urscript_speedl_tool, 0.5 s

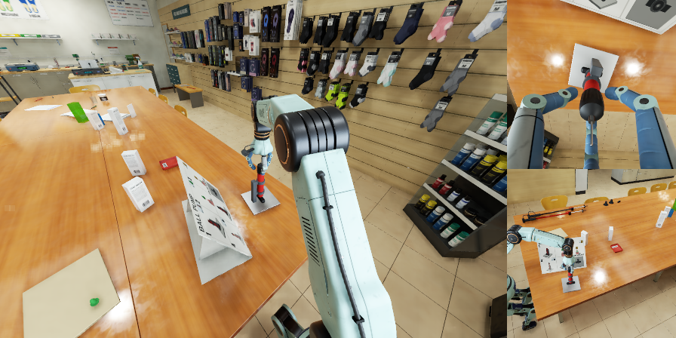R 33 442 606, 0 100 0, -22 1 98, 47, tips 0 -32 146, 27 16 147, -27 16 147. Base. Camera 650, 0 59 80, 100 0 0

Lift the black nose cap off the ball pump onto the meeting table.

speedl(in_tool([0.000, 0.001, 0.001, 0.00, 0.00, 0.02]), a=5)
rq_move(186)
set_thumb([0.000, 0.009, 0.000])
set_index([-0.009, -0.007, 0.000])
set_middle([0.008, -0.004, 0.000])
set_base([0.000, 0.000, 0.000])
